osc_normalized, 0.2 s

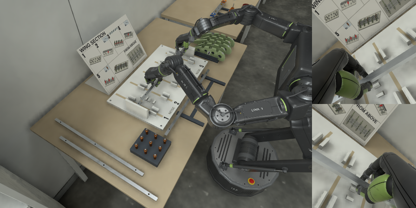R 636 -72 121, 0 0 -100, 99 -10 0, 1, tips 16 36 124, 16 59 125, 7 46 63, -10 43 56, -22 42 51. L 666 235 122, 1 0 -100, -100 9 -1, 2, tips 16 -34 124, 16 -57 126, 6 -45 62, -10 -43 56, -22 -42 51. Base. Camera 343 897 884, 26 -56 -78, -90 -43 0

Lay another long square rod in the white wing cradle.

[-0.002, -0.003, -0.009, 0.000, 0.000, 0.000, 0.99, 0.000, 0.000, 0.000, 0.000, 0.000, 0.000, 0.000, 0.000, 0.000, 0.000, 0.000, 0.000, 0.000, 0.000, 0.000, 0.002, -0.004, -0.009, 0.000, 0.000, 0.000, 1.00, 0.000, 0.000, 0.000, 0.006, 0.000, -0.003, 0.000, 0.000, 0.000, 0.000, 0.000, 0.000, 0.000, 0.000, 0.000, 0.000, 0.000, 0.000]
